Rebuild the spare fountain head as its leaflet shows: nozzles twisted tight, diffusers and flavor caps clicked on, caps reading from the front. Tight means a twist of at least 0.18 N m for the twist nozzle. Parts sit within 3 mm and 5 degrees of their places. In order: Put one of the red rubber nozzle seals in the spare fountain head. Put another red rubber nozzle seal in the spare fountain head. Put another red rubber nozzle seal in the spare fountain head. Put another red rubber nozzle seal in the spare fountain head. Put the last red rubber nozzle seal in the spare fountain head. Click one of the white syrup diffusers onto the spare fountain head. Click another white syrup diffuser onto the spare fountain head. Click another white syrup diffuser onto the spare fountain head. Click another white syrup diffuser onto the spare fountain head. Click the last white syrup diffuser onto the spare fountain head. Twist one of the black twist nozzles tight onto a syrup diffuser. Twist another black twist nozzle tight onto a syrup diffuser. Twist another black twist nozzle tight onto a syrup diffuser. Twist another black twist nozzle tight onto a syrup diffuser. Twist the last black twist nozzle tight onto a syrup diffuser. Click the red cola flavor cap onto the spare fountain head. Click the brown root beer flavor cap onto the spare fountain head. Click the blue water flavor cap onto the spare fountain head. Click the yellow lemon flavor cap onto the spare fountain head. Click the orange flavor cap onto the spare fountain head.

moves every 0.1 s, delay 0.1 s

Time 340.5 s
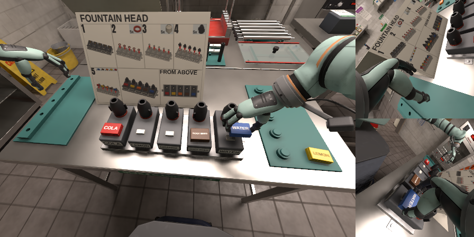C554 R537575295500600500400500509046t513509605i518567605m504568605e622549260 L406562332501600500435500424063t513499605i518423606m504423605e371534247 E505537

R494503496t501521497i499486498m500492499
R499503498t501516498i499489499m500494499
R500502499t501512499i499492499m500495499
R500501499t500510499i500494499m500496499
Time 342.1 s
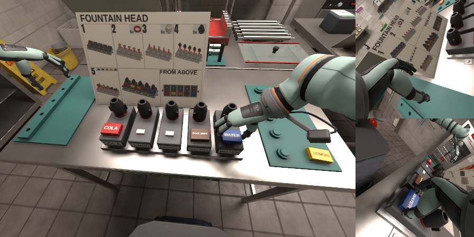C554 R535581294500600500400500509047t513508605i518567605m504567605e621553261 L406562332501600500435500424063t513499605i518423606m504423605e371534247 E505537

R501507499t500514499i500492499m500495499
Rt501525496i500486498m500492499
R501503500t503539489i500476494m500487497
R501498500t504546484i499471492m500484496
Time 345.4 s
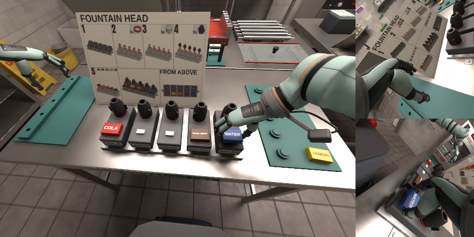C554 R535582294500600500400500509046t512509605i519567605m504567605e621553261 L406562332501600500435500424063t513499605i518423606m504423605e371534247 E505537

R501506499t501519497i499488498m500493499
R501507499t501514498i500491499m500494499
R502506500t501511499i500493499m500496499
R502505500500500499500t501513499i500492499m500495499
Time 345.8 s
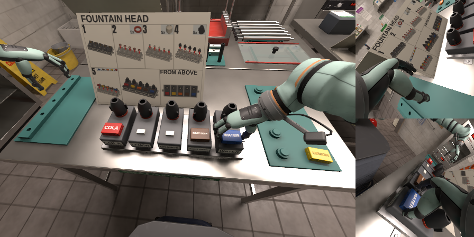C554 R535583295499600500400499509047t512508604i518567605m504568605e622554261 L406562332501600500435501424063t513499605i518423606m504423605e371534247 E505537

R502500500t502522497i499486498m500492499
R502496499t503534493i499479496m500488498
R502495499t504544486i499471492m500484496
Rm500483496
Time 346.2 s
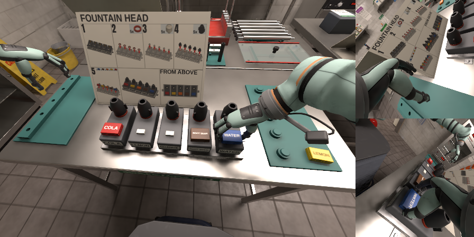C554 R535582294500600500400500509046t513509604i518567605m504568605e621553260 L406562332501600500435500424063t513499605i518423606m504423605e371534247 E505537

Rt504542486
Rt503538488i499474493m500485496
Rt502532492i499478495m500488497
Rt501524495i499483497m500490498
Rt501515498i499489499m500494499
R501498499t500505500i500496500m500498500
Rt501500500i501500500m500501500
Rt500499500i500501500
R501497499t500499500i500501500m500501500
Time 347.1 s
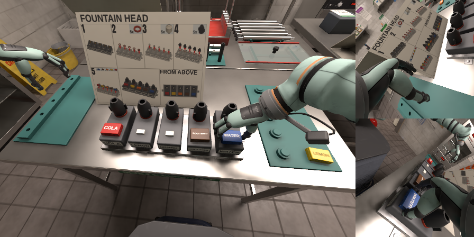C554 R535582294500600500400500509050t513507605i519569605m504570606e621553261 L406562332501600500435500424063t513499605i518423606m504423605e371534247 E505537

R501487499t500498500i500502500m500502500
R503476499500502500500t500494500i500505500m500505500
R512468500500509500500t500491499i500511499m500511499
R523466501500518500500t500492500i499511500
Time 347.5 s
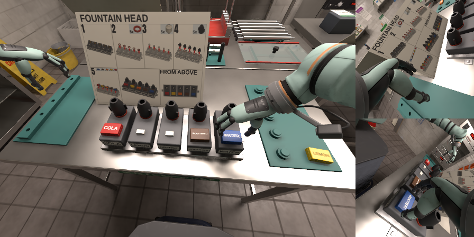C554 R537573294500600500401500516060t513502605i518575605m504575606e623546259 L406562332501600500435500424063t513499605i518423606m504423605e371534247 E505537

R534473502500526500500i499506500m500506500
R541483502500530500500t500499500m500501500
R545491502500532500500
R545496503500532500500i500499500
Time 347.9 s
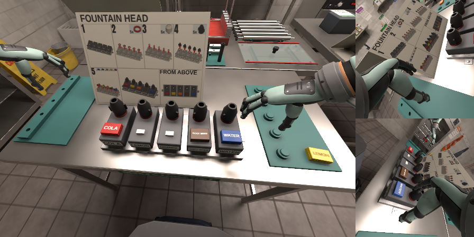C554 R554565296500600500417500556070t513498604i518581605m504580605e631534240 L406562332501600500435500424063t513499605i518423606m504423605e370534247 E505537

R545498503500532500500
R545499503500532500500
R545499503500532499500
R545499503500533499500
